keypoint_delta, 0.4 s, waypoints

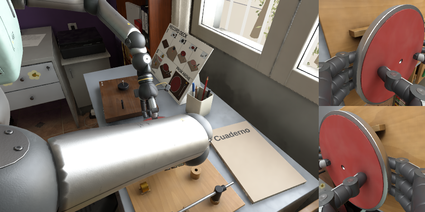R 23 516 409, -19 78 60, 24 63 -74, 24, tips 0 -17 143, 23 24 147, 0 25 147, -23 24 146. L -24 516 553, 19 78 -60, 24 -63 -74, 23, tips 0 17 143, 23 -23 146, 0 -24 146, -23 -23 146. Base. Camera 592, 0 63 78, 100 0 0

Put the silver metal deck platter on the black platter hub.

R476439545501511485496492507t500509497i500491497m500493498r500491498 L472439539499512516505493495t500490497i500509498m500507498r500510497 B500500500
